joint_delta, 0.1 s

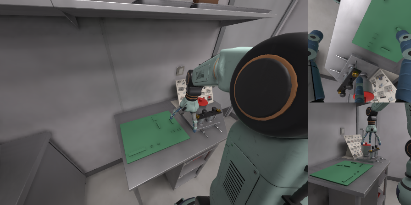R joints 32 -1 113 4 61 -24, 323 -197 230, 0 0 -100, 98 -18 0, 142, tips 0 -82 146, 71 41 147, -72 41 146. Torso joints 280. Base. Camera 48 167 665, 70 -39 -60, -49 -87 0

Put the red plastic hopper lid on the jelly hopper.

done
